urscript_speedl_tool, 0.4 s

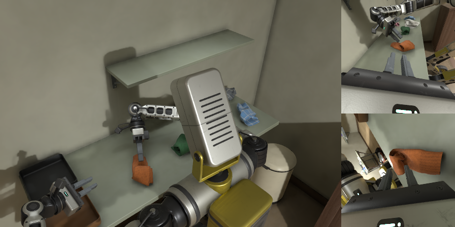R -125 851 816, 14 66 -74, -12 76 65, 34. L -277 776 625, 59 28 76, 65 40 -64, 17. Base. Camera 917, 0 60 80, 100 0 0

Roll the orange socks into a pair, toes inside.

speedl(in_tool([0.007, -0.032, 0.003, -0.35, 0.06, 0.07]), a=5) # right
rq_move(171) # right
speedl(in_tool([0.000, 0.000, 0.000, 0.00, 0.00, 0.00]), a=5) # left
rq_move(214) # left
set_base([0.000, 0.000, 0.000])
